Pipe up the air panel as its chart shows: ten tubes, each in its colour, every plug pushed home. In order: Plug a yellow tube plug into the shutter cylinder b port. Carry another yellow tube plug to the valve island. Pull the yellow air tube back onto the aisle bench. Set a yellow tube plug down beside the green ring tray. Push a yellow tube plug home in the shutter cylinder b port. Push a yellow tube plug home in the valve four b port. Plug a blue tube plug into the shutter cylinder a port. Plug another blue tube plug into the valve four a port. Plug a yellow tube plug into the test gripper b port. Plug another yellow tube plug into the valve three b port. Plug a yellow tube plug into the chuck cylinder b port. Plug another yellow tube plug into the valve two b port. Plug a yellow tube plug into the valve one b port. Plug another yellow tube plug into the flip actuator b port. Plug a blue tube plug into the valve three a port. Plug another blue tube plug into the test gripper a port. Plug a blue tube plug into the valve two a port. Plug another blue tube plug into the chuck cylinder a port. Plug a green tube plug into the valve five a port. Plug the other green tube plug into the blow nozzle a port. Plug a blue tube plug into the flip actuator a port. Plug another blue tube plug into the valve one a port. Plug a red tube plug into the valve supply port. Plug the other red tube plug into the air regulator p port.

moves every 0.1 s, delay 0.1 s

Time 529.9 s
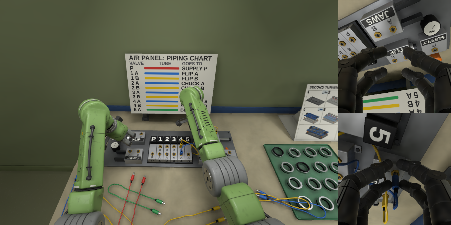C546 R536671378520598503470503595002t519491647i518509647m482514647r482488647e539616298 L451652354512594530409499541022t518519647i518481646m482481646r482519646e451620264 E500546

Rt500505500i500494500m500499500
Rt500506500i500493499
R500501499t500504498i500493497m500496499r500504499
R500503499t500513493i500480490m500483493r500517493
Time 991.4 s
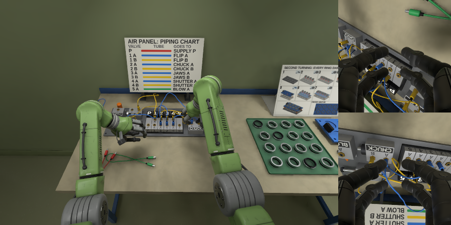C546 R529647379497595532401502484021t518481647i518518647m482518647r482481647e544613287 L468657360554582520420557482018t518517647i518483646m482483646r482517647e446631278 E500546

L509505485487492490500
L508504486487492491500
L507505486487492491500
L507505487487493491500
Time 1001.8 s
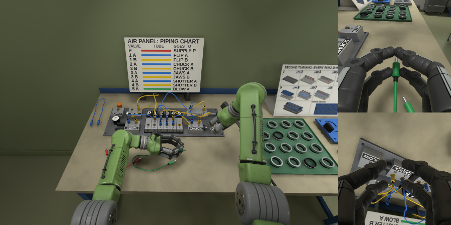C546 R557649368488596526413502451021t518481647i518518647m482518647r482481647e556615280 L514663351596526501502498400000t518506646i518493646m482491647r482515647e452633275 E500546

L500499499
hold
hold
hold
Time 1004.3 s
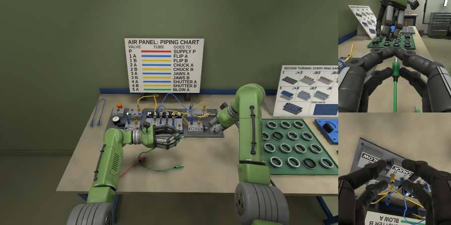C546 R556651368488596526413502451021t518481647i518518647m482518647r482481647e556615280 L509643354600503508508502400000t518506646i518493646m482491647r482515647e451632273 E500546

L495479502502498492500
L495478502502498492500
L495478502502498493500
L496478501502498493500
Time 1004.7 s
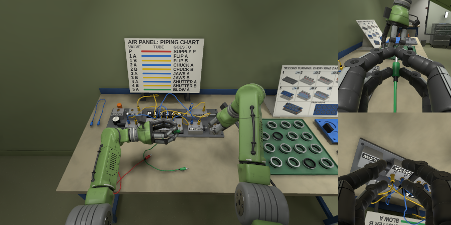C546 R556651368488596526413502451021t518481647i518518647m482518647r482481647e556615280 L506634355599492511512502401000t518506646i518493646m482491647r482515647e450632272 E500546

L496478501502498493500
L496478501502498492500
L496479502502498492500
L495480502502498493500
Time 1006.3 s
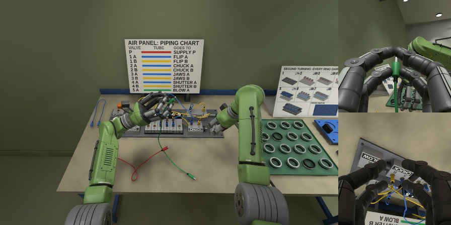C546 R557652368488596526413503451021t518481647i518518647m482518647r482481647e556616279 L498599360586453519525507403000t518506646i518493646m482491647r482515647e450631273 E500546

L497482501502498494500
L497485501502498495500
L497489500502499496500
L498493499
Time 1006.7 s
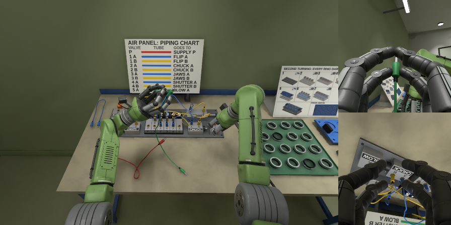C546 R556651368488596526413502451021t518481647i518518647m482518647r482481647e556616279 L496592361581445520528507404000t518506646i518493646m482491647r482515647e451631273 E500546

hold
hold
hold
hold
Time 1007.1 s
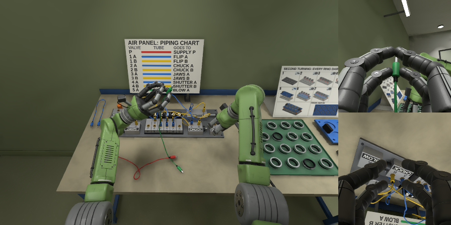C546 R556651368488596526413502451021t518481647i518518647m482518647r482481647e556616279 L496591361580443519528508404000t518506646i518493646m482491647r482515647e451631274 E500546

hold
hold
hold
hold
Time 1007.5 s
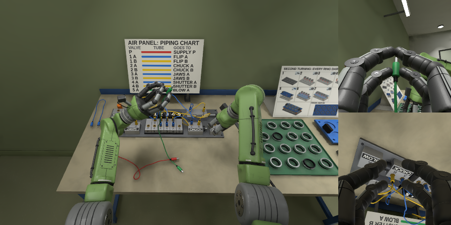C546 R556651368488596526413502451021t518481647i518518647m482518647r482481647e556616279 L496591361580443519528508404000t518506646i518493646m482491647r482515647e451631274 E500546

hold
hold
hold
hold
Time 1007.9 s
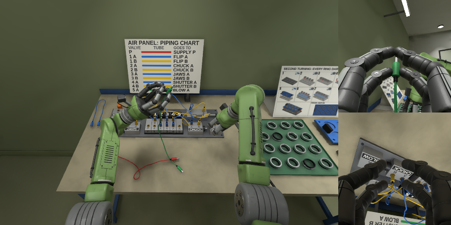C546 R556651368488596526413502451021t518481647i518518647m482518647r482481647e556616279 L496591361580443519528508404000t518506646i518493646m482491647r482515647e451631274 E500546

hold
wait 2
L500497499
L501494499500500499500
L501491499501500498500
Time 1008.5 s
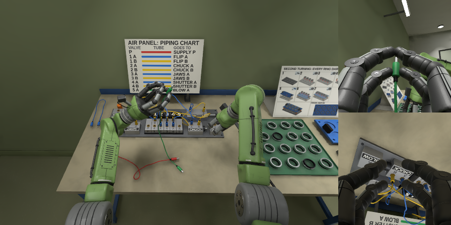C546 R556651368488596526413502451021t518481647i518518647m482518647r482481647e556616279 L496590361580443519528508404000t518506646i518493646m482491647r482515647e451631274 E500546

L501489499501500497500
L501488499501500497500
L501488499501500497500
L501488499
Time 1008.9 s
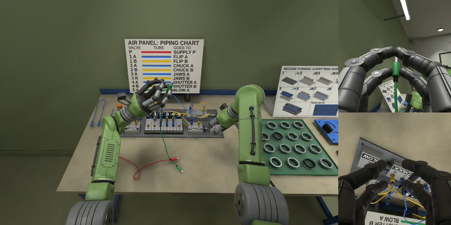C546 R556651368488596526413502451021t518481647i518518647m482518647r482481647e556616279 L496586361578440518529508404000t518506646i518493646m482491647r482515647e451630274 E500546

L501487500500500497500
L501487500500500497500
L502487500501500497500
L502487499501500497500
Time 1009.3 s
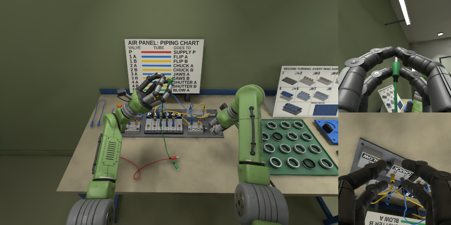C546 R556651368488596526413503451021t518481647i518518647m482518647r482481647e556616279 L497581362576437518529507404000t518506646i518493646m482491647r482515647e452630275 E500546

L501488499501500497500
L501488499
L501488499501500498500
L501488499501500497500
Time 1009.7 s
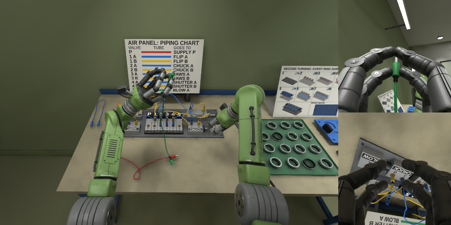C546 R556651368488596526413502451021t518481647i518518647m482518647r482481647e556616279 L497577362574435517529507405000t518506646i518493646m482491647r482515647e452629276 E500546

L501488499501499497500
L501488500501499497500
L501489499
L500492499500500498500
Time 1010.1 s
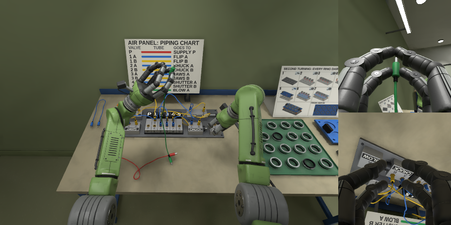C546 R556651368488596526413502451021t518481647i518518647m482518647r482481647e556616279 L497572362571431517530508405000t518506646i518493646m482491647r482515647e453628277 E500546

L500494499
L500496499
hold
hold
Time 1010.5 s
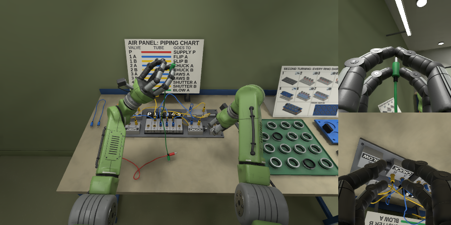C546 R556651368488596526413502451021t518481647i518518647m482518647r482481647e556616279 L498569362570430517530507405000t518506646i518493646m482491647r482515647e453628277 E500546

hold
hold
hold
hold
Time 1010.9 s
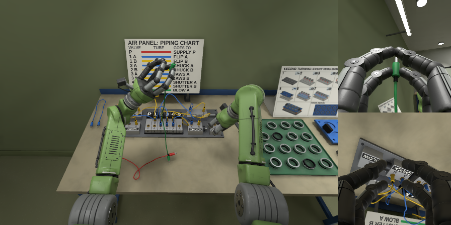C546 R556651368488596526413502451021t518481647i518518647m482518647r482481647e556616279 L498569362570430517530507405000t518506646i518493646m482491647r482515647e453628277 E500546

hold
hold
hold
hold
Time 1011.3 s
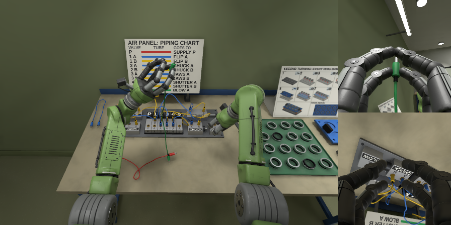C546 R556651368488596526413502451021t518481647i518518647m482518647r482481647e556616279 L498569362570430517530507405000t518506646i518493646m482491647r482515647e453628277 E500546

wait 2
L500499495
L501499492501501500500
Re500501501 L501498488e500498494
L501498486500502499500
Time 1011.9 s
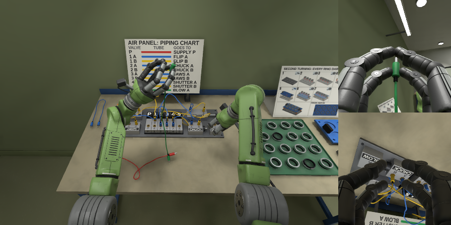C546 R556651368488596526413502451021t518481647i518518647m482518647r482481647e556616279 L498569361570430516530507405000t518506646i518493646m482491647r482515647e453628276 E500546

L501498484
L501499484500502500500
L501498484
L501498485500502500500
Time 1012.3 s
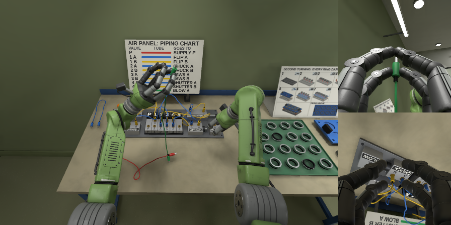C546 R556652368488596526413502451021t518481647i518518647m482518647r482481647e556617280 L498569356570430515528507404000t518506646i518493646m482491647r482515647e453629272 E500546

L501498485501502500500
L501499485501502500500
L501499484
L502498484500502500500
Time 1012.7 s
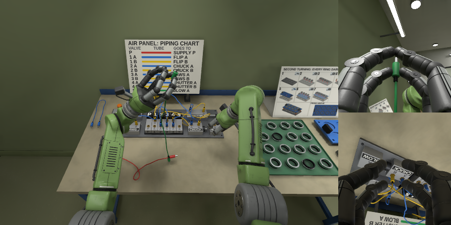C546 R556652368488596526413502451021t518481647i518518647m482518647r482481647e556617280 L499569350570430513525507404000t518506646i518493646m482491647r482515647e453630267 E500546

L502498484
L502498485501502500500
L501498485
L501498486500502500500
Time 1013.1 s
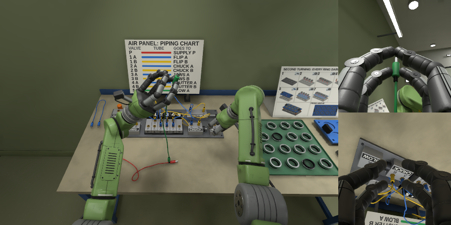C546 R556652368488596526413502451021t518481647i518518647m482518647r482481647e556617280 L500568344571430512523507403000t518506646i518493646m482491647r482515647e453631263 E500546

L501499489
L501499492
L501499495
L500499497
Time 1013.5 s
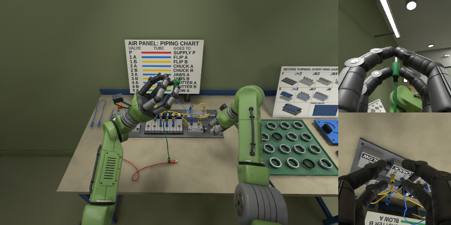C546 R556652368488596526413502451021t518481647i518518647m482518647r482481647e556617280 L500568340571430511522507403000t518506646i518493646m482491647r482515647e453632259 E500546

hold
hold
hold
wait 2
R499500498500499500500 L501499501
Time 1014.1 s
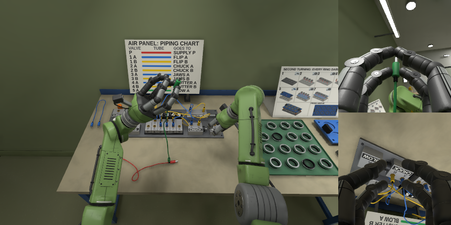C546 R556652368488596526413502451021t518481647i518518647m482518647r482481647e556617280 L500568339571430511522507403000t518506646i518493646m482491647r482515647e453632259 E500546

R500501498 L501499504
R500502497500499500500 L502499507
R500502496500498500500 L503499510500499500500
R500503496 L504499511
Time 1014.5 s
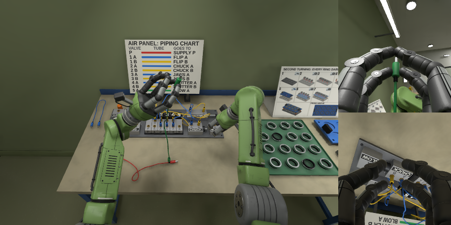C546 R556653368487596526414502450021t518481647i518518647m482518647r482481647e556617279 L501568342571430510522507403000t518506646i518493646m482491647r482515647e453632261 E500546

R500504495500498499500 L504500510500499500500
R500505495500497499500 L504499510
R500504495500497500500 L505499510500498500500
R500504495500497500500 L505499510
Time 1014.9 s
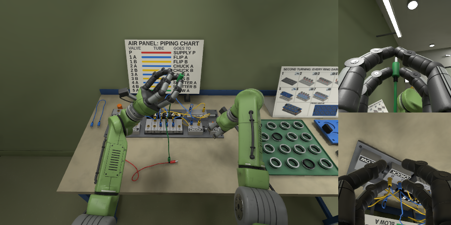C546 R557655366487596526416503446021t518481647i518518647m482518647r482481647e556618278 L503568347570430511523508403000t518506646i518493646m482491647r482515647e454631266 E500546

R500504495499498500500 L506500510500498500500
R500505495499498500500 L506499510
R500505495500497500500 L506499511
R500505494500497500500 L506498510500499500500
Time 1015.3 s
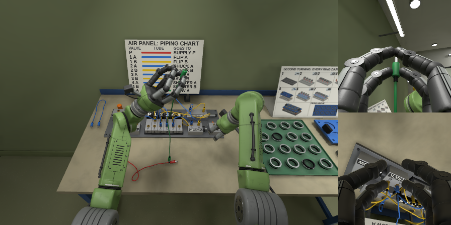C546 R557657365486596524417503444021t518481647i518518647m482518647r482481647e556619277 L505568352570430512525508403000t518506646i518493646m482491647r482515647e455630270 E500546

R500504495500497500500 L506499509499498500500
R500504495 L507499508
R500504495500498500500 L507500509500498500500
R500504495500497500500 L507500509
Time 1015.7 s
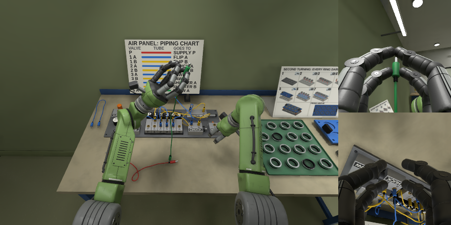C546 R557659363486596524420503441021t518481647i518518647m482518647r482481647e556620275 L508568356570430514527507404000t518506646i518493646m482491647r482515647e456629273 E500546

R500504495500497500500 L507500509500498500500
R500505495500498500500 L508499509
R500505495500498500500 L508499509500498500500
R500505494500497500500 L508500508
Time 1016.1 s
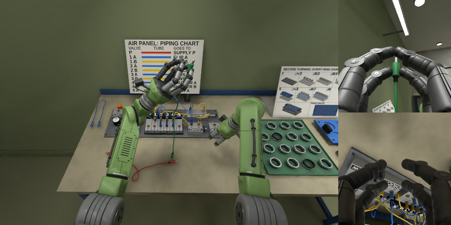C546 R557661361485596523422503438021t518481647i518518647m482518647r482481647e556622274 L512568360569430515529507404000t518506646i518493646m482491647r482515647e457628277 E500546

R500504494500497500500 L509500507
R501504495500497499500 L509499507500499500500
R501504496 L509500508500498500500
R500504495500498500500 L509500508500498500500
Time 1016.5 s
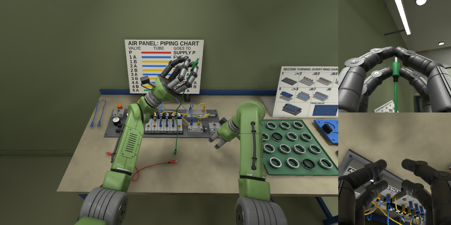C546 R557664359484596522425503434021t518481647i518518647m482518647r482481647e556623273 L516568364569429516530508405000t518506646i518493646m482491647r482515647e459627280 E500546

R500504495500497500500 L509500507500498501500
R500504495500497500500 L508501505
R500503495500498500500 L507502502499499500500
R499503496500498500500 L504502497499499500500
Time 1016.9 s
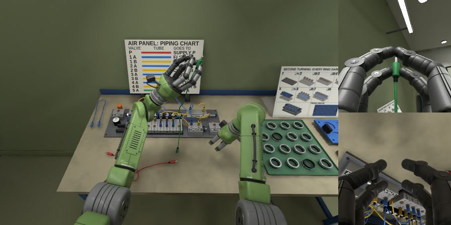C546 R557666358483596522427503432021t518481647i518518647m482518647r482481647e556624271 L520569368569430518532508406000t518506646i518493646m482491647r482515647e461626283 E500546

R499502497 L501502492500499501500
R499502497500499500500 L499502490
R500501497500499500500 L498502492500500501500
hold
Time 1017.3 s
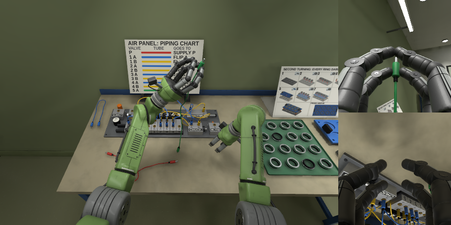C546 R557667357483596521428503430021t518481647i518518647m482518647r482481647e556625271 L521570365570431519533507406000t518506646i518493646m482491647r482515647e461627281 E500546

R499500498 L499499498
R499500499
hold
hold
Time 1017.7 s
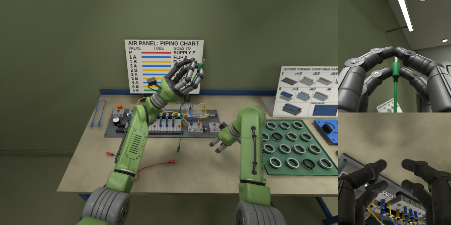C546 R557667357483596521429503430021t518481647i518518647m482518647r482481647e556625270 L520570365570431519533507406000t518506646i518493646m482491647r482515647e461627280 E500546

hold
hold
R496501498
R491503497500499500500
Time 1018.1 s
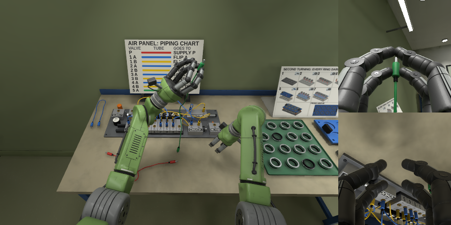C546 R557667357483596521429503430021t518481647i518518647m482518647r482481647e556625270 L520570365570431519533507406000t518506646i518493646m482491647r482515647e461627280 E500546

R486506496499498499500
R482507496
R480508495
R480508495500499500500
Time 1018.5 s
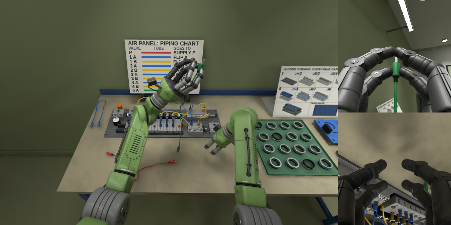C546 R551670355483597520430503429021t518481647i518518647m482518647r482481647e555626269 L520570365570431519533507406000t518506646i518493646m482491647r482515647e461627280 E500546

R480508495500498500500
R480507496500498500500
R481507496500498500500
R480508496
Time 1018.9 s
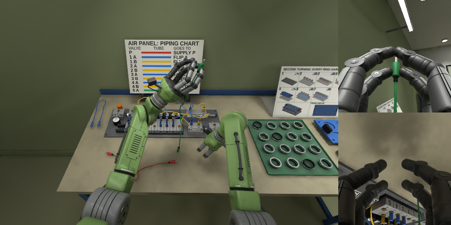C546 R543673354483597519431503427021t518481647i518518647m482518647r482481647e552627267 L520570365570431519533507406000t518506646i518493646m482491647r482515647e461627280 E500546

R480508496500499499500
R481508495499498499500
R481508495
R481508495500498500500
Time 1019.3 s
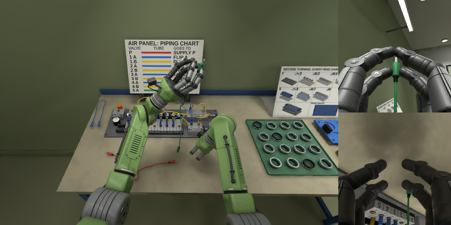C546 R535677353484597518433503426021t518481647i518518647m482518647r482481647e550629266 L520570365570431519533507406000t518506646i518493646m482491647r482515647e461627280 E500546

R482508495
R482507496500499500500
R486505497500499500500
R490504498500499500500
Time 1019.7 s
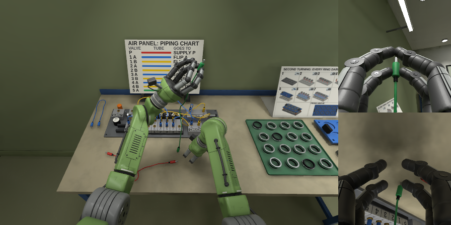C546 R528681351484597518435503424021t518481647i518518647m482518647r482481647e549630265 L520570365570431519533507406000t518506646i518493646m482491647r482515647e461627280 E500546

hold
hold
hold
hold
R498500500498500501500
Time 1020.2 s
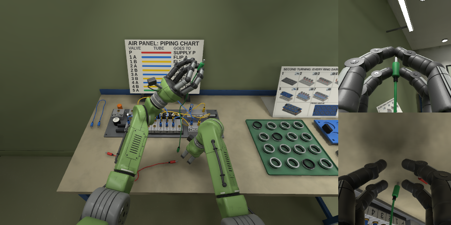C546 R526681351484597517435503424021t518481647i518518647m482518647r482481647e548630265 L520570365570431519533507406000t518506646i518493646m482491647r482515647e461627280 E500546

R497501501497500503500
R496502503495500506500
R495503504494500507500
R494503505493500507500
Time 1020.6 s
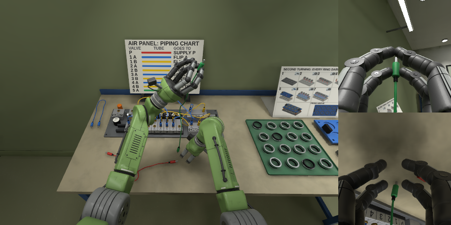C546 R525682352478597512435495424021t518481647i518518647m482518647r482481647e548629268 L520570365570431519533507406000t518506646i518493646m482491647r482515647e461627280 E500546

R494503505494500507500
R493502506495500506500
R493501505496500504500
R493501505497500503500
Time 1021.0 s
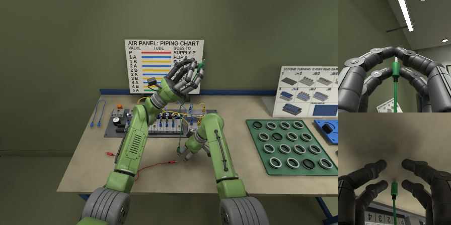C546 R521684354470595504436482425021t518481647i518518647m482518647r482481647e548627275 L520570365570431519533507406000t518506646i518493646m482491647r482515647e461627280 E500546

R493501505
R493500505
R493500504
R493500504
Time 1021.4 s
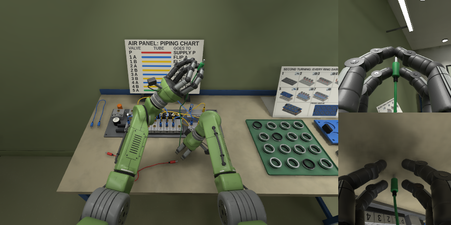C546 R518684357468595501437479425021t518481647i518518647m482518647r482481647e548626280 L520570365570431519533507406000t518506646i518493646m482491647r482515647e461627280 E500546

R495500503
hold
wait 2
R500499500
Rt500503500i500497500m500497500r500504500
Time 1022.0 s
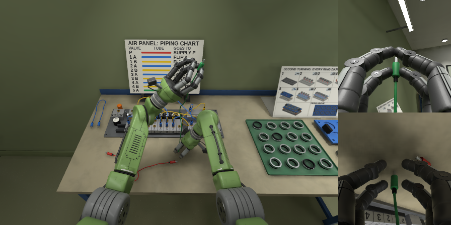C546 R517685358468595502437480425021t518481647i518518647m482518647r482481647e547626281 L520570365570431519533507406000t518506646i518493646m482491647r482515647e461627280 E500546

Rt500506500i500495500m500494500r500506500
Ri500495500r500506500
Rt500506500i500494500m500494500r500506500
R499499499t500506500i500494500m500494500r500506500
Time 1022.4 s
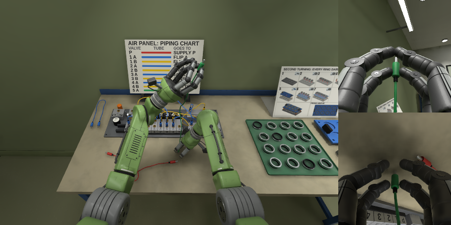C546 R517685358468595502437480425012t518486647i518514647m482514647r482486647e547626281 L520570365570431519533507406000t518506646i518493646m482491647r482515647e461627280 E500546

Rt500506500i500494500m500499500r500501500
Rt500506500i500494500m500499499r500501499
R500500499t500501499i500498499m500496498r500505498
Rt500503498i500495497m500490497r500510497
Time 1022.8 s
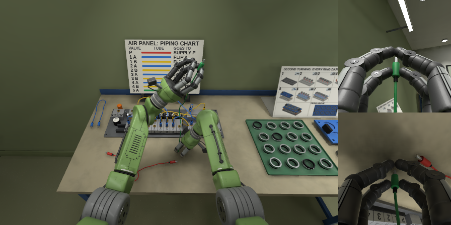C546 R517684358468595502437480425000t518493647i518508647m482513648r482487648e547626281 L520570365570431519533507406000t518506646i518493646m482491647r482515647e461627280 E500546

Ri500494496m500489496r500511496
Rt500504498
Ri500495498
hold
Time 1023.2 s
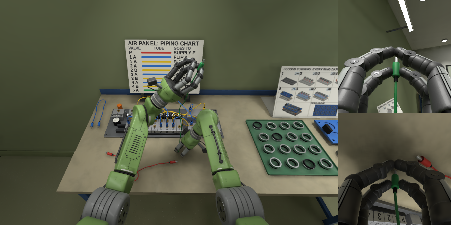C546 R517685358468595502437480425000t518494646i518507646m482512647r482488647e547626281 L520570365570431519533507406000t518506646i518493646m482491647r482515647e461627280 E500546

R500499499
R503495499
R505492499 L499500499
R508489499 L497504497501498503500
R510487499 L494509496502497506500
